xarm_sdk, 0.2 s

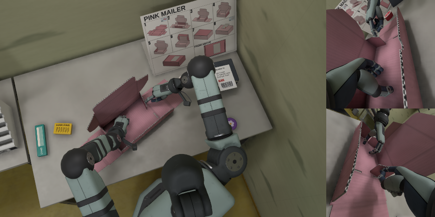R 463 -256 831, 12 17 -98, 57 79 21, 0, tips 27 66 80, 25 91 102, 4 34 54, -9 32 50. L 454 -63 815, 0 -1 -100, -64 77 -1, 45, tips 13 -10 104, 18 -68 105, 4 -68 105, -10 -69 102. Base. Camera 75 55 2143, 24 -22 -95, -66 -75 0
right.set_servo_cartesian([463.3, -255.6, 830.7, 167.7, 0.0, 144.4])
right.set_gripper_position(0)
right.move_thumb(27.0, 65.7, 79.6)
right.move_index(24.5, 91.0, 102.1)
right.move_middle(4.2, 33.8, 54.1)
right.move_ring(-8.5, 31.5, 49.5)
left.set_servo_cartesian([453.5, -62.9, 814.9, -179.5, -0.2, -140.1])
left.set_gripper_position(473)
left.move_thumb(12.5, -10.4, 104.5)
left.move_index(17.6, -67.8, 104.8)
left.move_middle(3.8, -67.9, 105.1)
left.move_ring(-10.3, -68.6, 102.0)
base.move(0.0, 0.0, 0.0)

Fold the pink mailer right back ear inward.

right.set_servo_cartesian([464.2, -240.0, 831.8, 170.7, -0.3, 140.4])
right.move_thumb(27.4, 65.8, 80.1)
right.move_index(25.6, 92.4, 101.4)
right.move_middle(4.2, 33.8, 54.0)
right.move_ring(-8.5, 31.5, 49.8)
left.set_servo_cartesian([454.3, -63.8, 806.3, -178.5, -0.2, -140.1])
left.set_gripper_position(310)
left.move_thumb(13.7, -23.8, 103.4)
left.move_index(17.5, -67.3, 104.7)
left.move_middle(3.2, -67.6, 105.3)
left.move_ring(-10.3, -68.4, 102.4)
base.move(0.1, -0.1, 0.0)
